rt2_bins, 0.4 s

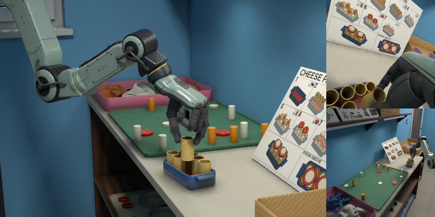R 229 -561 125, -2 3 -100, 46 -89 -3, 15, tips 20 32 149, 21 79 150, 8 54 76, -13 51 67. Base. Camera -686 -1455 501, 66 71 -23, 73 -68 -2

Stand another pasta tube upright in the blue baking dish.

0 127 128 122 127 127 128 254 128 128 128 128 128 128 128 128 128 128 128 128 128 128 128
